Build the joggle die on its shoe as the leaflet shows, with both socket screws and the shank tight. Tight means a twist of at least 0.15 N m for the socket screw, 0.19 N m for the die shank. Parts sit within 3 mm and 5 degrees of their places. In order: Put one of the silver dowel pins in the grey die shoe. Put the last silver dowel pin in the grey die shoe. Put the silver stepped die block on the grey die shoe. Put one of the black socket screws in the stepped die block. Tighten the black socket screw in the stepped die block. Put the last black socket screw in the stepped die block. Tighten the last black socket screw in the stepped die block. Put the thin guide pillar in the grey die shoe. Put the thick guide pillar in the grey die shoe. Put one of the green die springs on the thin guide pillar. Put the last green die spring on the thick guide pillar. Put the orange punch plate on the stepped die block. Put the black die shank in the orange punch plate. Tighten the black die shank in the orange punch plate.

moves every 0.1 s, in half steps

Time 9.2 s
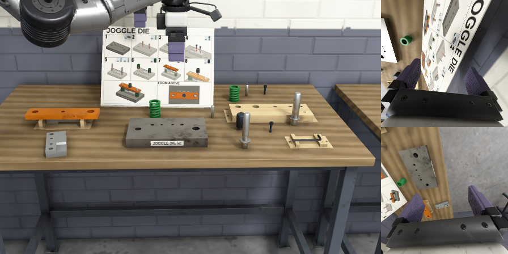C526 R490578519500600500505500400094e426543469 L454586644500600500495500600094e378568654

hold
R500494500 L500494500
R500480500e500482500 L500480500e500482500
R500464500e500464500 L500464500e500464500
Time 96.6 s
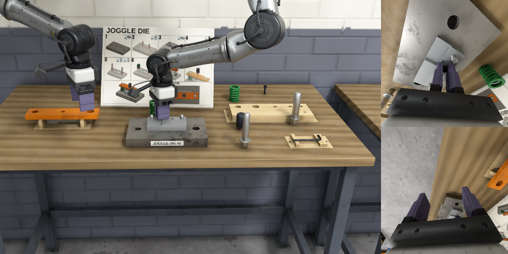C526 R424616525499600501452499588070e358539560 L478643562500600500464500593011e550566539

L498500501500528500500
hold
hold
L498500501500502500514
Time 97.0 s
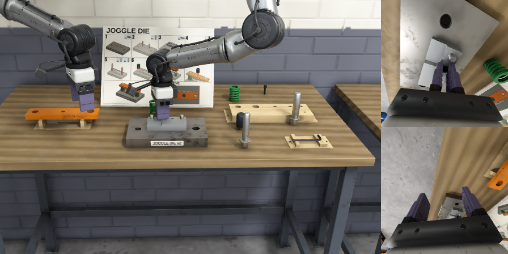C526 R424616525499600501452499588070e358539560 L478643562500600500475500597011e548565536

L498500501500502500506
hold
hold
hold
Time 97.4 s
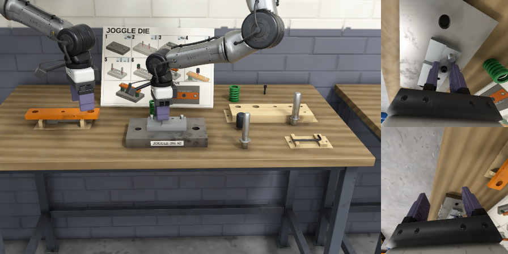C526 R424616525499600501452499588070e358539560 L477643562500600500476500597023e548565536

hold
hold
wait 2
L506478505500492500500
L518458514500482500514
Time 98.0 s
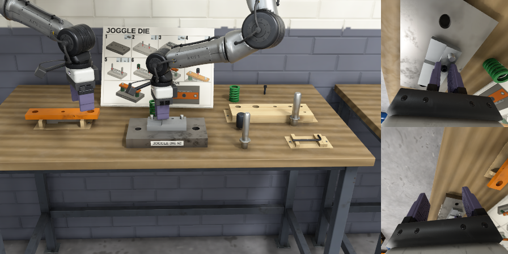C526 R424616525499600501452499588070e358539560 L478641562500600500474500597017e549565536

L544462539501460502500e569502569
L568480561500438500500e593500615
L587494580502426499500
L586500578500422500500
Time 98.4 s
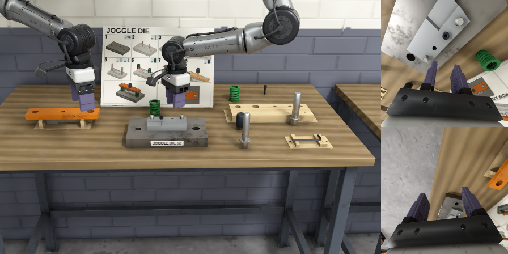C526 R425616525500600501452499588070e358539560 L490635574500600501438499579031e566564555

L586502575497422500500
L587498577499424498500
L591498575500424500500
L588498571500424500500
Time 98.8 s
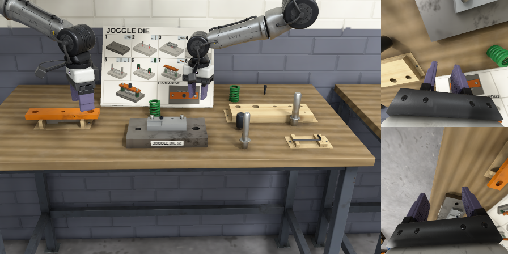C526 R424616525499600501452499588070e358539560 L509635589500600500405500533031e582556576

L586500575500424500500
L582502576500424500500
L582500576500424500500
L583498575499424498500
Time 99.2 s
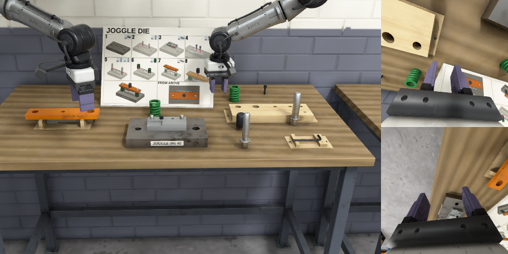C526 R424616525499600501452499588070e358539560 L527635606499600501403500477031e593543593

L585498577499424498500
L581500575500424500500
L578500574500424500500e520450537
L576498575500424500500e515456534
